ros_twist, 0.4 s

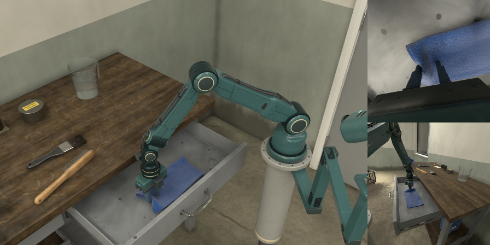R 482 63 25, 0 0 -100, -71 -71 0, 34. Camera 411 976 1083, -4 -78 -62, -100 5 0

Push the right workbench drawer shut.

twist: {linear: {x: 0.004, y: 0.006, z: 0.035}, angular: {x: 0.00, y: 0.00, z: 0.01}}
gripper: {position: 0.035}
